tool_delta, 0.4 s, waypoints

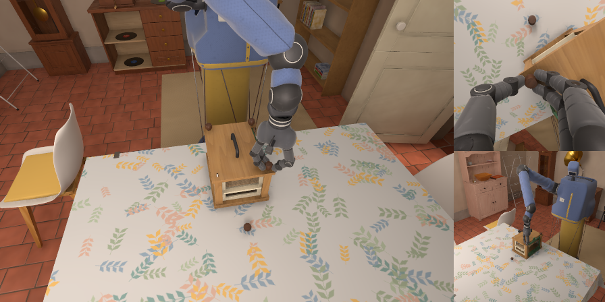R 140 588 489, -1 100 1, -89 -1 47, 13, tips 0 -19 175, 15 18 177, -15 17 176. Base. Camera 785, 0 73 68, 100 0 0

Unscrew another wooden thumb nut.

R498502498500501403487t500524489i500481492m500485494 B500500500
